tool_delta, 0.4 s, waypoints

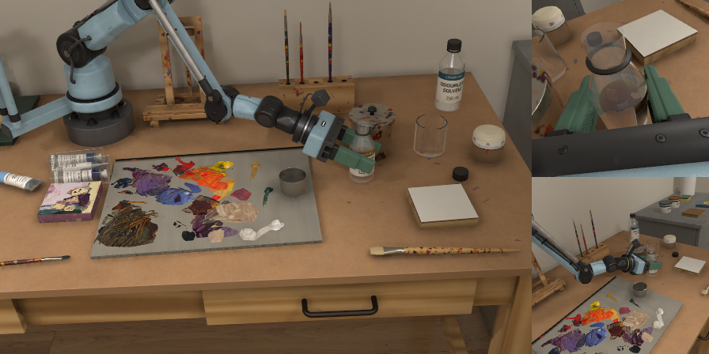R 162 698 1038, 89 34 -30, -32 0 -95, 51. Camera 753, -3 58 82, 100 6 0

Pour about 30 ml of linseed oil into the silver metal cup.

R511501491501499500496
